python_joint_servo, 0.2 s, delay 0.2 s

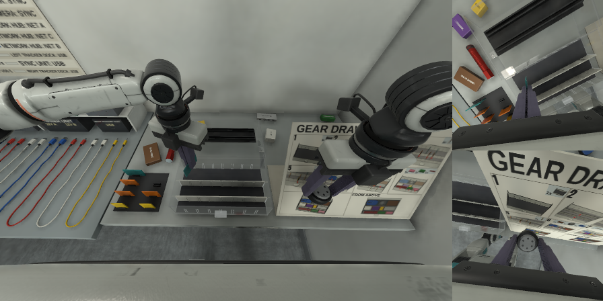R joints 92 65 -83 139 97 -95 74, 299 -234 156, 0 0 -100, 0 -100 0, 56. L joints 88 34 -87 112 89 -92 56, 403 111 119, 0 0 -100, -36 -93 0, 2. Torso joints 392. Base. Head 0 52. Camera 145 0 514, 62 0 -79, 0 -100 0
right.servo_j([1.610, 1.142, -1.445, 2.425, 1.701, -1.664, 1.290])
right.gripper.move(0.056)
left.servo_j([1.535, 0.599, -1.524, 1.950, 1.551, -1.606, 0.977])
left.gripper.move(0.002)
torso.move(0.392)
base.move(0.000, 0.000, 0.000)
head.move(0.001, 0.907)

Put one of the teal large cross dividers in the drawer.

right.servo_j([1.609, 1.142, -1.446, 2.425, 1.700, -1.663, 1.290])
right.gripper.move(0.049)
left.servo_j([1.539, 0.481, -1.537, 1.870, 1.551, -1.591, 1.297])
left.gripper.move(0.000)
head.move(0.003, 0.906)
